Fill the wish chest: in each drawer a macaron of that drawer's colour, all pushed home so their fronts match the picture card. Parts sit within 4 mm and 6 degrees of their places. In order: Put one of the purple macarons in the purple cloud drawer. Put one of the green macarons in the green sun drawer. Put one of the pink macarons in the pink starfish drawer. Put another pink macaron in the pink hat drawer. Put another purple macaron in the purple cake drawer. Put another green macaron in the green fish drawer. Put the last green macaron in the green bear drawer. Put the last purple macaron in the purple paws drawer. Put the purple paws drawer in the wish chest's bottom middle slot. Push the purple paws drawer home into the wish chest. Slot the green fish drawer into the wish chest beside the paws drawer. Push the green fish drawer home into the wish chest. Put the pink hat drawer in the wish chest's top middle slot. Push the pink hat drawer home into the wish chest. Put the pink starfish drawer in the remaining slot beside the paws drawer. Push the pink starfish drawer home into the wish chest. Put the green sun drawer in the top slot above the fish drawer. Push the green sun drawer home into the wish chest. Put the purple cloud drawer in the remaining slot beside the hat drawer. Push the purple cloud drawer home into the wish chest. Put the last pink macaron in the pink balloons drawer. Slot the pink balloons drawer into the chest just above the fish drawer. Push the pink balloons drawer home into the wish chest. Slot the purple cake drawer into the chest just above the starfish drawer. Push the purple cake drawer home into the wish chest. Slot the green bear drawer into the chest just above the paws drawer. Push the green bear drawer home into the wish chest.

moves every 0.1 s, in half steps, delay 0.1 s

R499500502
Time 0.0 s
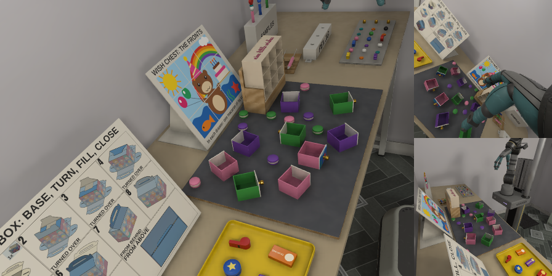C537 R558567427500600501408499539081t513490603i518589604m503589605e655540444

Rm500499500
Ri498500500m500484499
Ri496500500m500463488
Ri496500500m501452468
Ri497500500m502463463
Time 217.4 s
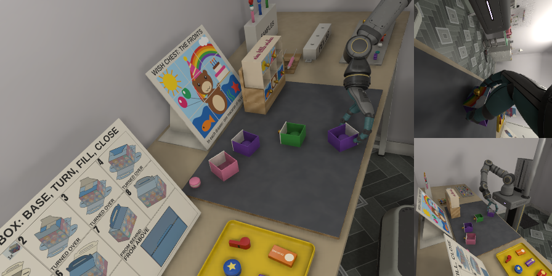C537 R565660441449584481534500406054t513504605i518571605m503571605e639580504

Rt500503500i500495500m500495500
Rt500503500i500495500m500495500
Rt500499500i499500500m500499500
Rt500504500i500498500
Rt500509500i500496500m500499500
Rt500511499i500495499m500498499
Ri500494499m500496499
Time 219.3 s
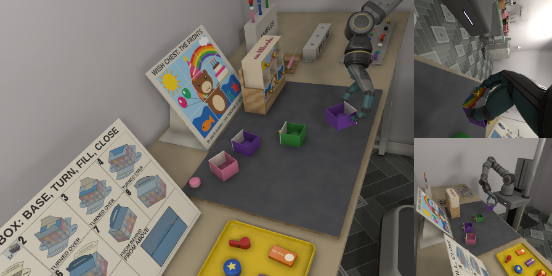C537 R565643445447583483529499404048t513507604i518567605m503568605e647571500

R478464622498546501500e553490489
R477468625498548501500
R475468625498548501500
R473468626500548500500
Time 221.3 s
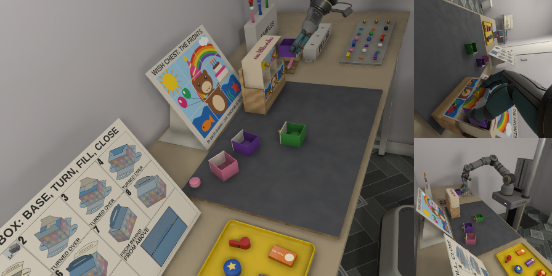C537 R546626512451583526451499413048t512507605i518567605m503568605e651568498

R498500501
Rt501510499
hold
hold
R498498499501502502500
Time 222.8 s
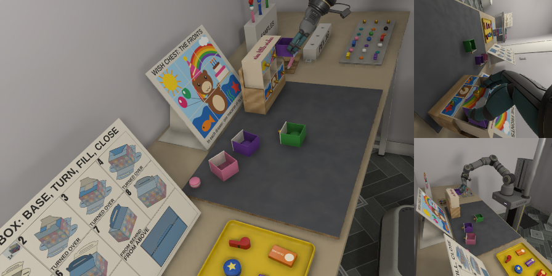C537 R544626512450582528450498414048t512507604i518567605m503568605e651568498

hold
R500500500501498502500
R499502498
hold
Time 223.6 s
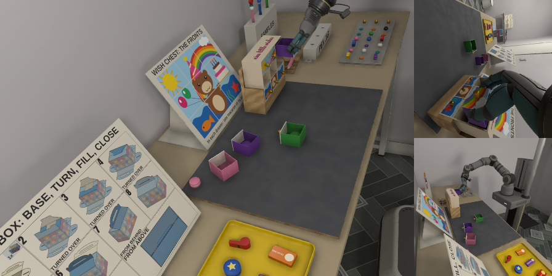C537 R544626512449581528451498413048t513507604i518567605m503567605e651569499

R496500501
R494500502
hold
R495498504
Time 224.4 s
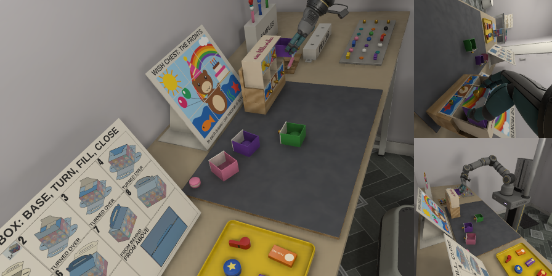C537 R543626512449581527451498413048t513507604i518567605m503567605e650569499

hold
R498498501
R495498504
R491500505
R488500508
R486500508
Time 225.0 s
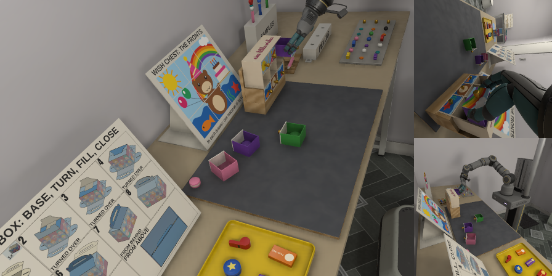C537 R542626513449581527451498413048t513507604i518567605m503567605e649570499

R486500508
R486500508
R485500506
R485500506
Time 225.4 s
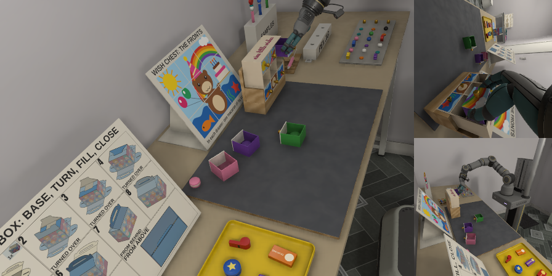C537 R540626514449581527451498413048t513507604i518567605m503567605e647570500

R488500508
R488500508
R488500508
R488500508
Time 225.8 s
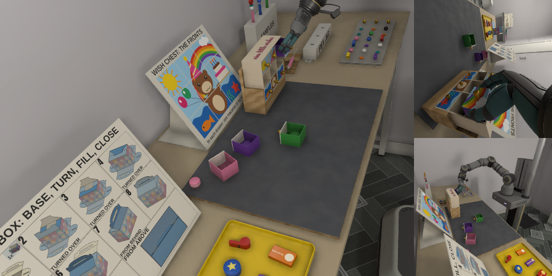C537 R538626515449581527451498413048t513507604i518567605m503567605e644572500

R490500507
hold
hold
hold
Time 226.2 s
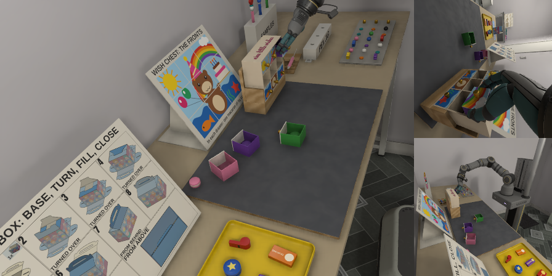C537 R537626516449581527451498413048t513507604i518567605m503567605e643572500

hold
Rt500505500i500497500m500498500
R501498502499498498500t499500500i500499500m500499500
Rt500499500i500501500m500501500
Rt500498500i500502500m500502500
R500500500500500500500t500498500i500503500m500503500
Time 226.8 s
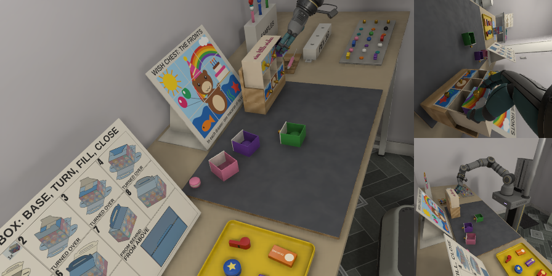C537 R537626516449582527451498413050t513505604i518568605m503568605e643572501

Rt500497500i500503500m500503500
Rt500496500i500507500m500507500
Rt500498500
hold
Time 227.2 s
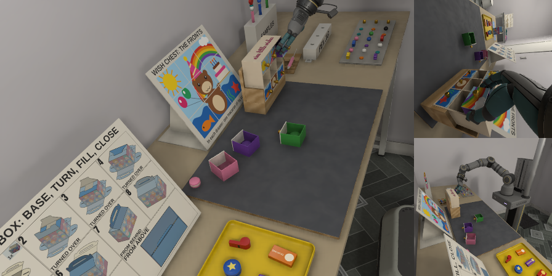C537 R537626516449582527451498413057t513503604i518572605m503572605e643572501

Rt500501500
R501500502
Ri499500500
R503498503
hold
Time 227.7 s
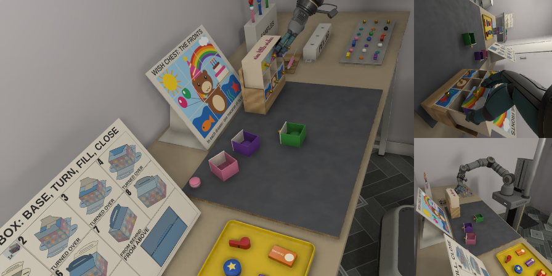C537 R537626516449582527451498413061t513502604i518576605m503576605e643572501

R502498501500498500500
R506500498499494498500
R510502497499490498500
R513502496499488498500
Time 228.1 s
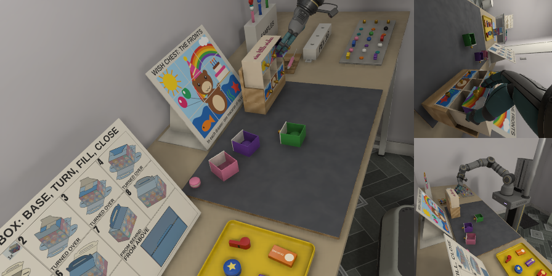C537 R537626516449582526453499412061t513502604i517576605m503576605e643572501

R515502494499486496500
R515502494499486496500
R514502492499484496500
R515502494499484496500
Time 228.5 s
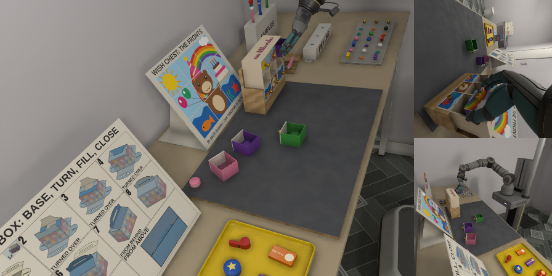C537 R540626515448583522459499409061t513502604i517576605m503576605e643573501

R513502494499486496500
R513502494499486496500
hold
R505500496
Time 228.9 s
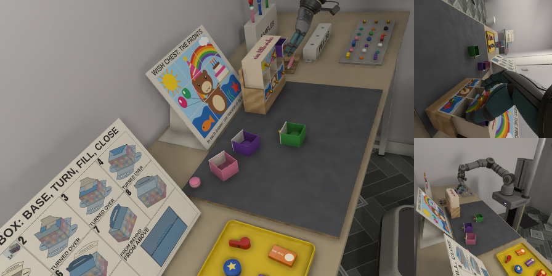C537 R542627514448584518466499406061t513502604i517576605m503576605e643574502

hold
R502500499500498500500
R500500500t500507500i500494500m500495500
Rt500513500i500489500m500489500
Rt500513500i500488500m500488500
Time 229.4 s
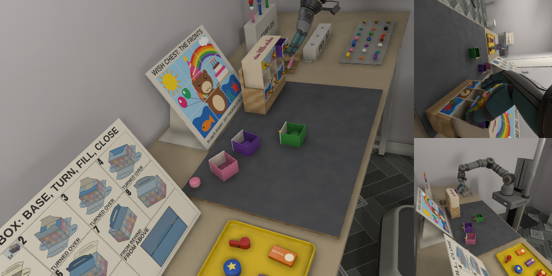C537 R542627514448584517468499405059t513503604i517575605m503576605e643575502

Rt500512500i500488500m500488500
Rt500501500i500499500m500499500
Rt500505499i500497499m500498499
Rt500501500i500496500m500495500
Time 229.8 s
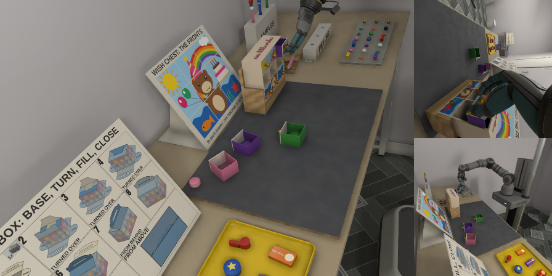C537 R542627514448584517468499405034t513516604i517563605m503564606e643575502

Rt500503500i500495500m500495500
Rt500503500m500495500
Rt500502500i500499500m500499500
Rt500506499i500497499m500498499
Rt500499500i501500500m500499500
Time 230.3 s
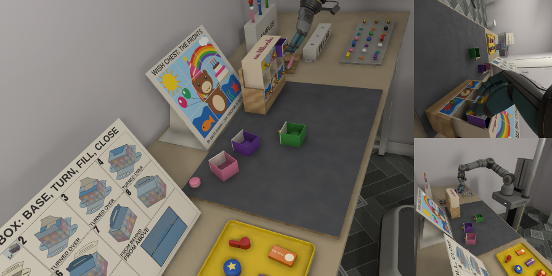C537 R542627514448584517468499405026t513520604i517558605m503558605e643575502

Rt500502500i500498500m500498500
Rt500499501i500501501m500500501
Rt500502500i500499500m500499500
Rt500499500i500501500m500501500
hold
Rt500499500
hold
R498500501
R495500504
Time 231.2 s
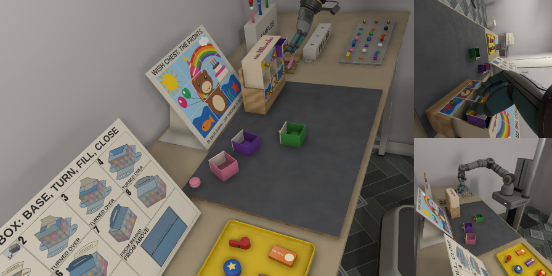C537 R542627514448584517468499405024t513521604i518558605m503558605e643575502

R491500507
R488500508
R486500508
R486500508
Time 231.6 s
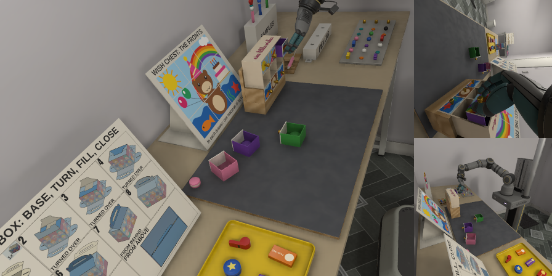C537 R541627515448584516469499405024t513521604i518558605m503558605e642576502

R486500508
R486500508502502499500
R485500506
R485500506
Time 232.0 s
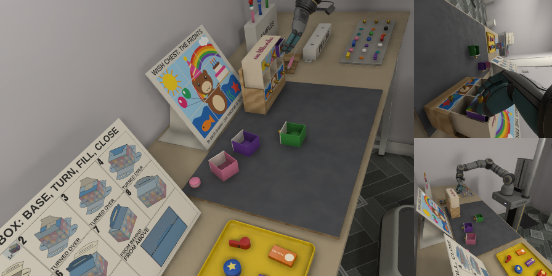C537 R539627516448584517468500405024t513521604i518558605m503558605e639577502

R485500506
R487498506
R489498505
R491498505
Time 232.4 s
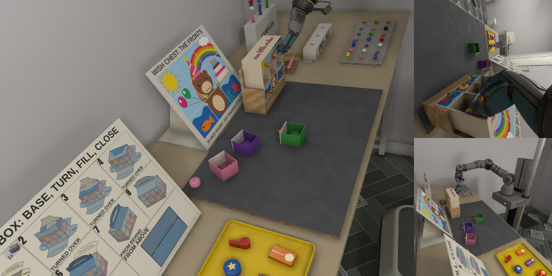C537 R537627517449584517468500405024t513521604i518558605m503558605e637577502

hold
R494500502
R496500501
R497500503
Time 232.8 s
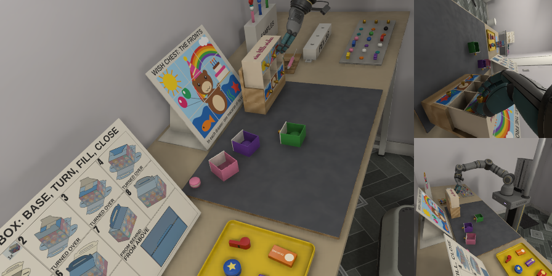C537 R536627517449584517468500405024t513521604i518558605m503558605e636578502

R497500503
R495500504
R495502504
R500500500
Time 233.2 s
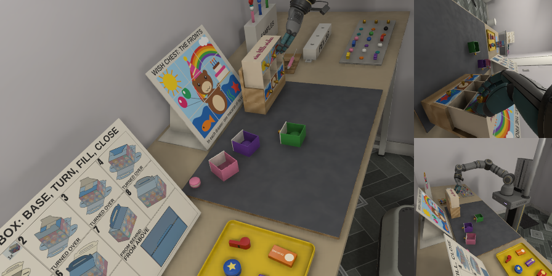C537 R535627517449584517468500405024t513521604i518558605m504558605e635578502

R500500500
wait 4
R502500499
R511500495
R523500487m499500500
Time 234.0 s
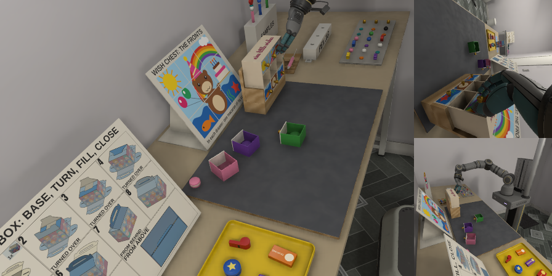C537 R535627517449584517468500405024t513521604i518558605m504558605e636578502

R534498480
R540498472498502501500t500499500i500501500m500501500
R533498468496508499500
R523500462493514498500t500498500i500502500m501502500
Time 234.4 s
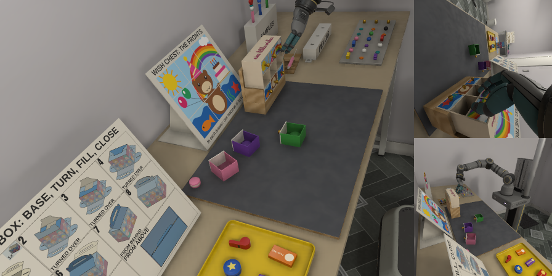C537 R540627515448584518467500405024t513521604i518558605m503558605e641575502

R506504455490524494500
R493506446488532493500t500497500i500503500m500502500
R488510441485538492500i500502500m500502500
R485514438483540492500t500497500i500503500m500503500
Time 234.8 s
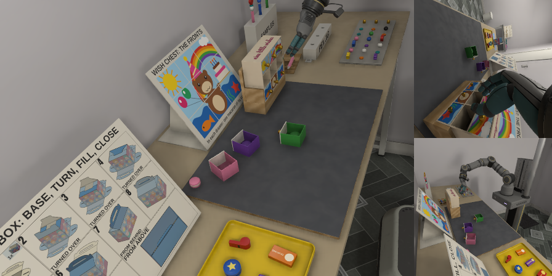C537 R542628509452586519458497409028t513519604i518560605m504560605e645571500

R485514438483542490500
R485514438483542490500t500497500i500503500m500503500
R485514438483544490500
R484514436483542490500t500497500i500502500m500503500
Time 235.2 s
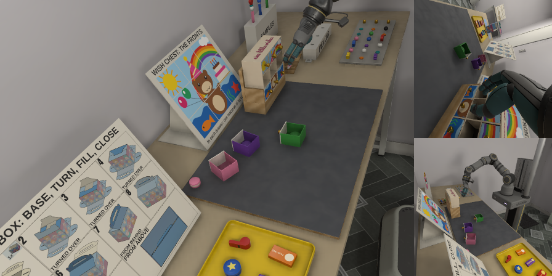C537 R540630499461589521439492421034t512516604i518563605m504563605e644564495

R484514436483544492500i500502500
R484514436483542492500t500497500i500502500m500502500
R484512436483542492500i500502500m500502500
R486512437483542490500t500497500i500502500m500502500
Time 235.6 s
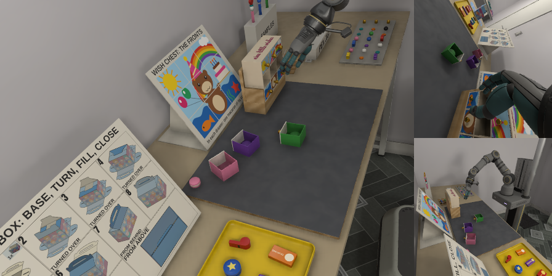C537 R538632488471593521420489441040t512513604i518566605m504566605e639556486

R487512439483542490500i500503500m500502500
R487512439483544490500t500498500m500502500
R485512440483544492500t501497500i500503500m500503500
R485512440485544492500
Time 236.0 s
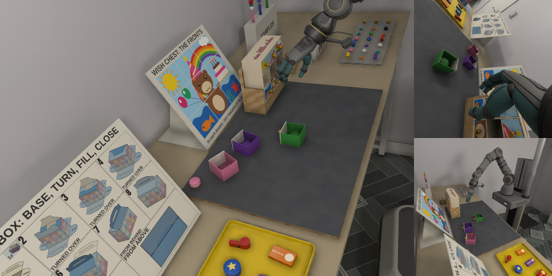C537 R536634480480596518410489458045t512511604i518568605m504568605e635551478

R485512440485542492500t500497500i500503500m500503500
R485512440483542492500i500502500
R485510440483542492500t500497500i500503500m500503500
R485510440483542492500m500502500
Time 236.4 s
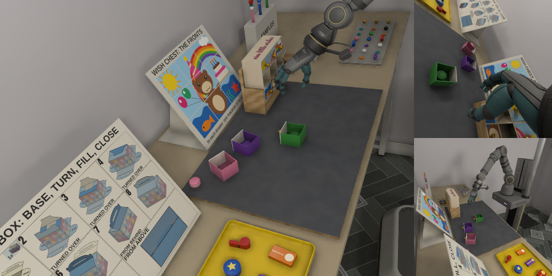C537 R534637469489599512402491484051t513508604i518571605m504571605e626546462

R483508440483542492500t500497500i500503500m500503500
R484508442485542492500
R485506448485538492500t500498500i500502500m500502500
R487504456488532493500t500498500
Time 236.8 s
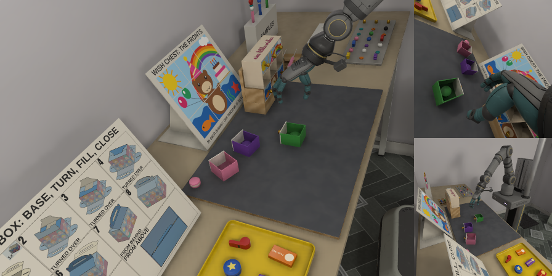C537 R532639459496600505400495507057t513505604i518574605m504574605e621546447

R490500465493526496500i500501500m500501500
R495500474495518497500m500501500
R496500485498512499500
hold
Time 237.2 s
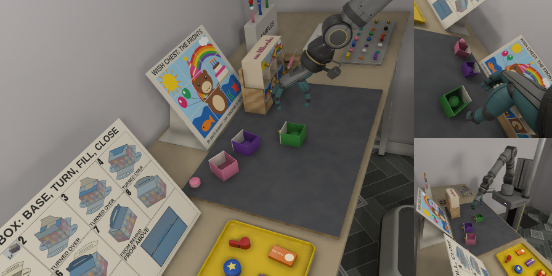C537 R531639454499600501402499521059t513504604i518575605m503575605e620547440

hold
hold
hold
hold
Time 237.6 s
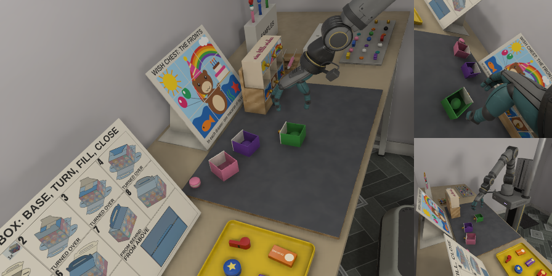C537 R530639453499600500403499522059t513503604i518575605m503575605e619547439

hold
R501500502
hold
R502502501
hold
R501500502
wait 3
Rt500499500i500501500m500499500
Rt500496500i498505500m500489497
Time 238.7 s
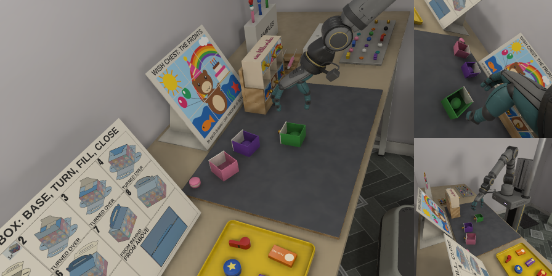C537 R530640453499600500403499522059t513503604i518575605m503575605e619547439

Rt500492500i497509500m500471485
Rt500488500i496511499m501466469
Rt500489499i496509498m502473462
hold
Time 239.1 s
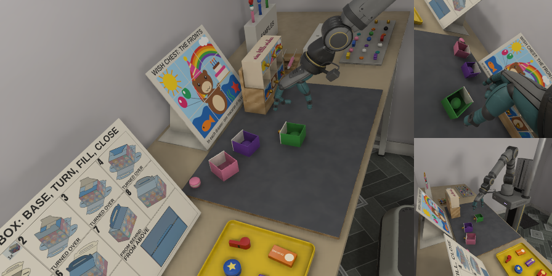C537 R530640453499600500403499522059t512492604i514587605m504540577e619547439

Ri499502499
Rm500499495
hold
R501494502
R501482502e501482502
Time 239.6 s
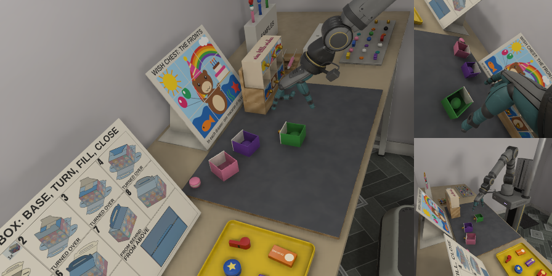C537 R530640453499600500403499522061t512489603i513589604m505536563e619547439

R501464502e501464502
R501448502e501448502
R501442502e500442500
R501446502e498444501
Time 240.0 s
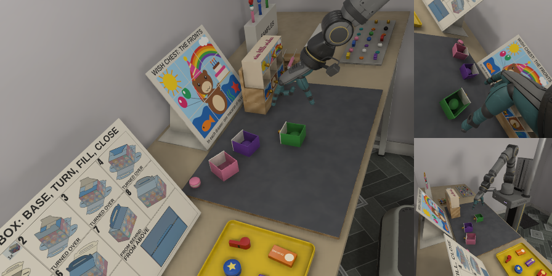C537 R531635453499600500403499523061t512489603i513589604m505536562e620543440

R500462500e498460499
Re498478501
hold
hold
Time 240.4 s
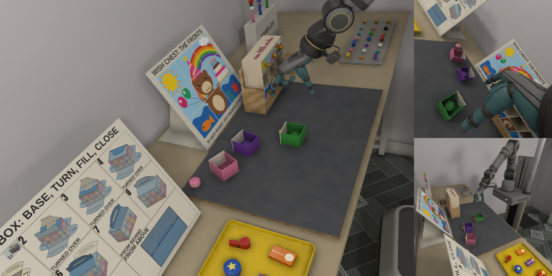C537 R531629453499600500403499522061t512489603i513589604m505536562e619536440

hold
hold
hold
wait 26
B504505500
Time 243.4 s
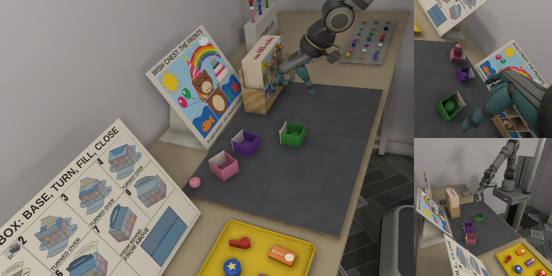C537 R531628453499600500403499522061t512489603i513589604m505536562e619536440

B511513500
B520522500
B528531501
B534539501
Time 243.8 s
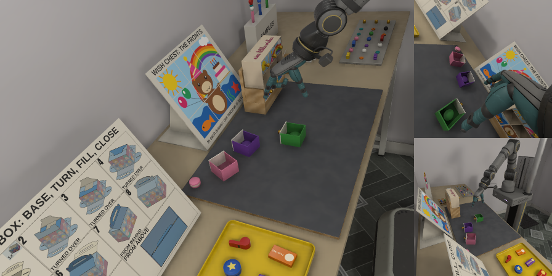C537 R524628450499600500403499522061t512489603i513589604m505536562e614536437

B540546501
R498500501 B544550500
B546553501
B547553501
